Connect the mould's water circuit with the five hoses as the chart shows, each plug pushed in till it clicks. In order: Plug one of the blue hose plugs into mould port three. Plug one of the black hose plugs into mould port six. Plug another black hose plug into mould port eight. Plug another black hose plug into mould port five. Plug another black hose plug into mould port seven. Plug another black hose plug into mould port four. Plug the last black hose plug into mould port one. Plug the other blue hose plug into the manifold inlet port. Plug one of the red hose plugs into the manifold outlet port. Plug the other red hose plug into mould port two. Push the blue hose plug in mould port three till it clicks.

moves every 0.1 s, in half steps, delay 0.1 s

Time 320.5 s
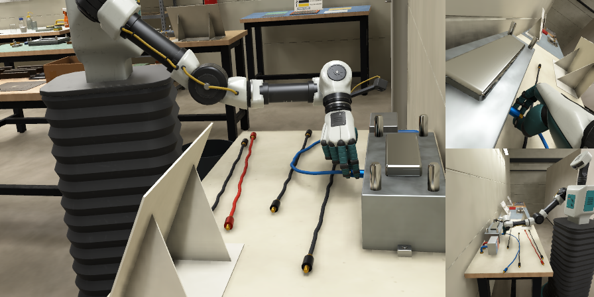C518 R565619563513599496474500404011t511533624i524560626m504556625r490541557l479541552e488570609

R526494504500496498500
Rm501487494r500502499l500500499
R519494504499498496500
R511494502
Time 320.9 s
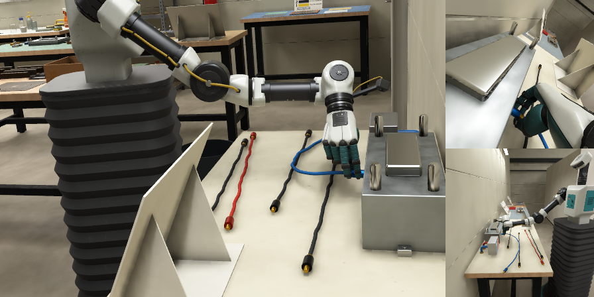C518 R566619563512599496474499403011t511533624i524561626m504557625r490543556l478542551e489569609

R502496502501500494500
R496494501
R494494501499500496500
hold
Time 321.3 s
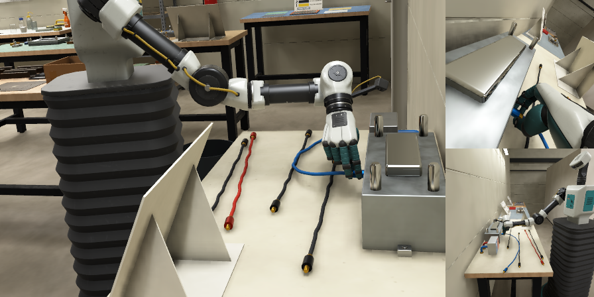C518 R566619563515599496474500403011t512532624i525560626m505557625r490543556l478542551e486572608

hold
Ri496483494
Rt505519494i497488496m500493496r500499502l500499501
Rt503505498i499499498m501503498r500498505l501498505
Rt503495500i500507499m501510500r500496507l501497506
Rt503493500i500507499m501511500r500498507l501499507
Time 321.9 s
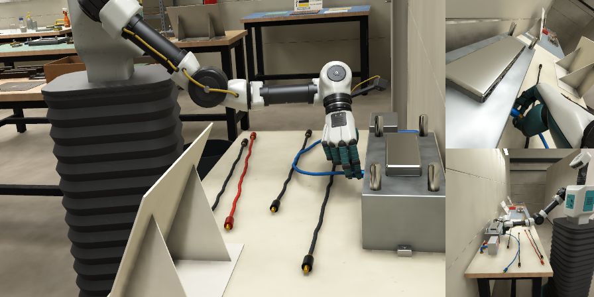C518 R566619563515599495474500404013t513532624i525562626m506559624r490542559l478540554e486572608

Rt502493501i499507500m501509501r500499505
Ri499503500m500504500r500501503
Rt500499500m500501500r500500502l500500501
R497494503t500501500i500499500m500499500
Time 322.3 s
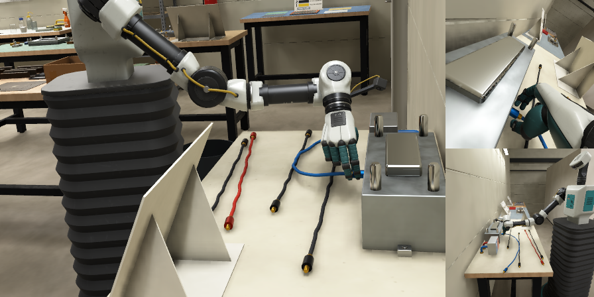C518 R565619563515599495474499404029t515524625i524569625m506569625r490540565l479539559e486572608

R491478504
R483460506
R467440509
R452428507500496500500
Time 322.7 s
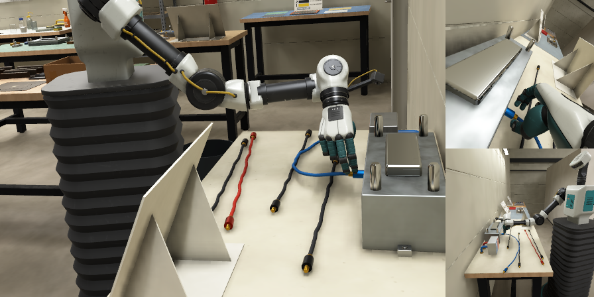C518 R564614563515599495474500404027t515526624i524568625m506568625r490540566l479539559e485573608

R442436478501480504500
R442452441502462508500
R449474409503446514500
R462486394501438514500
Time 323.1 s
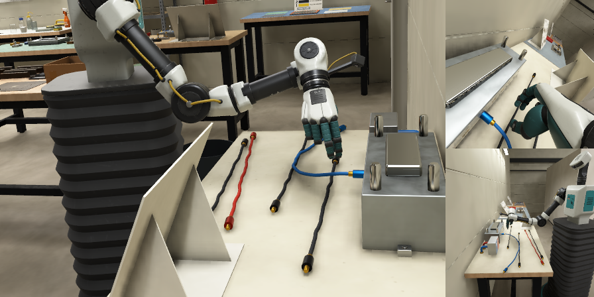C518 R552603554511599500496500400027t515526624i524568625m506568625r490540566l479539559e473581597

R469494388499436515500
R471496390497436513500
R473498391497436513500
R476500393495436513500
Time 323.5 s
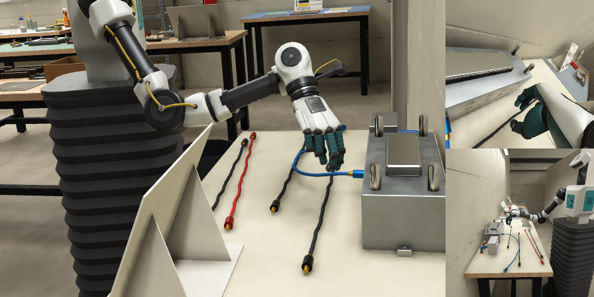C518 R546603534502600502534501406027t515526624i524568625m506568625r490540566l479539559e463579579

R475500391494436512500
R474502393492436510500
R474502393492438510500
R475502399490440508500
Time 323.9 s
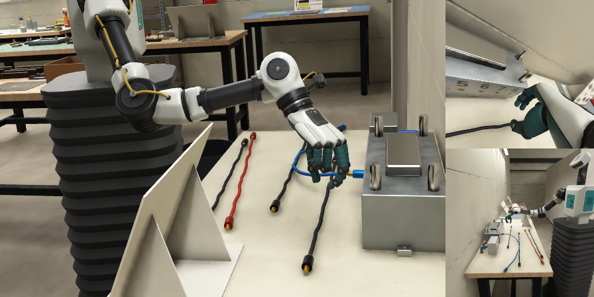C518 R541604510492600495575503434027t515526624i524568625m506568625r490540566l479539559e450566556

R480500410491448506500
R483500424491456504500
R486498440493464504500
R485500452494470501500
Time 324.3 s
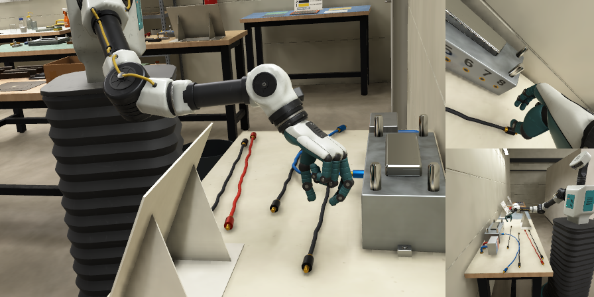C518 R537605493491599487592504461027t515526624i524568625m506568625r490540566l479539559e450558549

R489498461494476501500
R490500472496482501500
R495496485498490500500
R495496495498496500500
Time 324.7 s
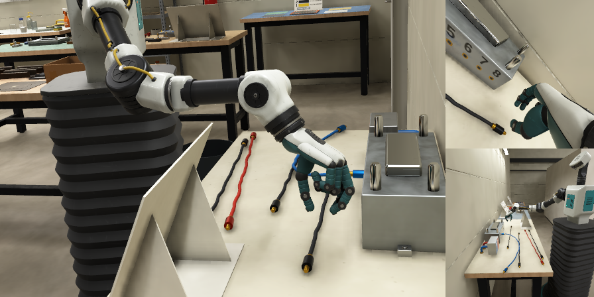C518 R536605486492598484596504474027t515526624i524568625m506568625r490540566l479539559e452555548

hold
hold
hold
B496500500
B487500501
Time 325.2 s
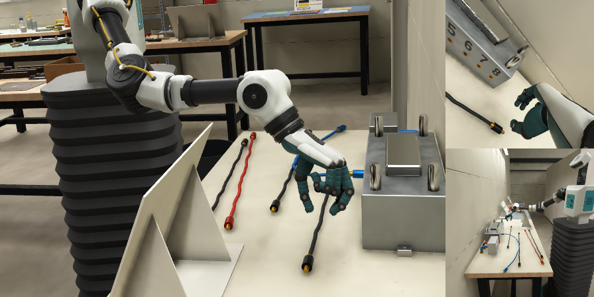C518 R536605486492598483597503474027t515526624i524568625m506568625r490540566l479539559e452555548

B479500501
B479500501
hold
hold
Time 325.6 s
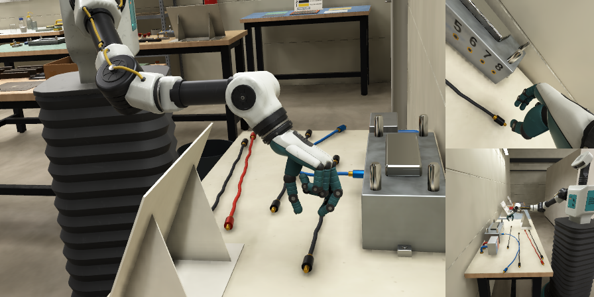C518 R528605486492598483597503474027t515526624i524568625m506568625r490540566l479539559e444555547

hold
R515504505
hold
hold
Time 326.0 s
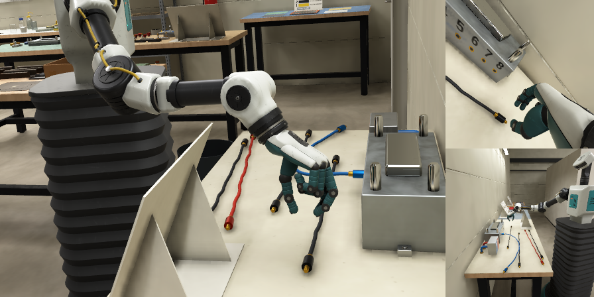C518 R530606487492598483597504474027t515526624i524568625m506568625r490540566l479539559e445555548

hold
hold
hold
hold
